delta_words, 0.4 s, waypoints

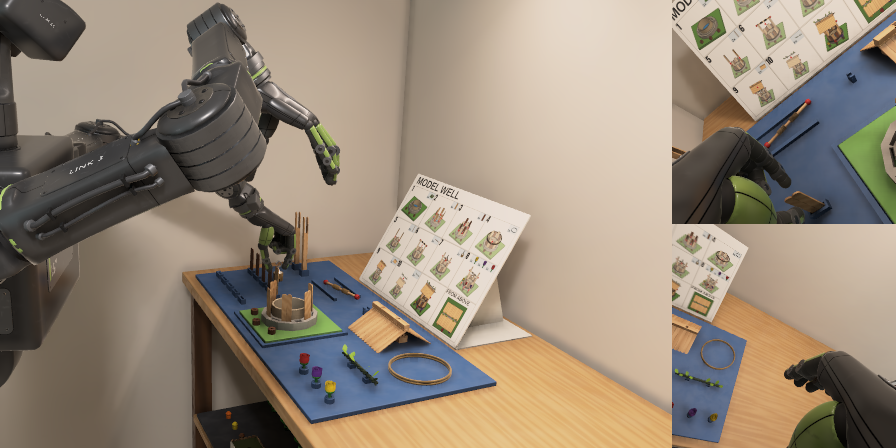R -60 209 1034, 0 100 0, 99 0 15, 96, tips 15 -12 123, 21 106 124, 4 106 125, -13 107 122, -28 104 102. L -110 513 1518, 0 100 0, -91 0 -42, 10, tips 15 -29 125, 15 -65 126, 6 -43 74, -10 -40 66, -22 -39 60. Base. Camera 601, 1 26 96, 100 -4 0

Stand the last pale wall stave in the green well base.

R right 0 tipaway 0t500500500 L down 10 near 1 ccw 1 close 1t500500500i499500500m500500500r500499499l500500500 B500500500
